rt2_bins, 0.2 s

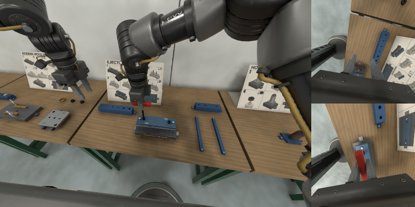R 453 100 224, 0 -1 -100, 100 -5 0, 18. L 452 345 284, 0 0 -100, 100 -6 0, 40. Base. Camera 130 8 577, 69 6 -72, 9 -100 0

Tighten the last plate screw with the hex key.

0 128 128 127 128 128 128 255 128 128 128 128 128 128 162 128 128 128
